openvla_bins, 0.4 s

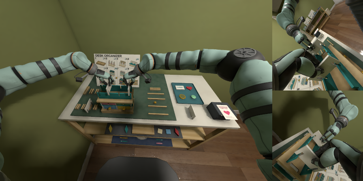R -46 -35 563, -10 58 81, -99 -12 -3, 1, tips 12 31 104, 17 44 106, 4 45 105. L -170 -38 566, 7 58 81, -100 8 3, 1, tips 12 -30 104, 17 -43 105, 3 -46 105. Base. Camera 1437, 0 -69 -72

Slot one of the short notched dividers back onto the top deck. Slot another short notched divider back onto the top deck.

128 133 133 128 128 128 0 128 128 128 128 129 129 128 128 128 128 134 133 128 128 128 0 128 128 128 128 129 128 129 127 128 128 128 128
